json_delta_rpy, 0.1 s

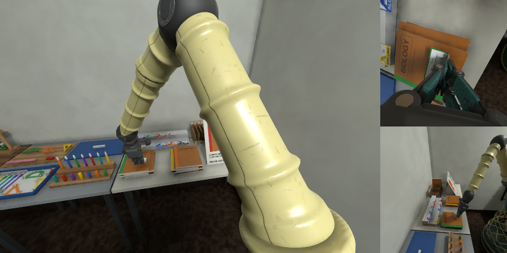R 764 -72 87, 25 -9 -96, -91 31 -26, 0. Base. Head -29 28. Camera 129 -44 607, 77 -43 -47, -48 -88 0

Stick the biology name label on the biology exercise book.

{"arm": {"position": {"x": -1.3, "y": 0.0, "z": -4.5}, "rotation": {"roll": 1.2, "pitch": 3.3, "yaw": -0.1}}}
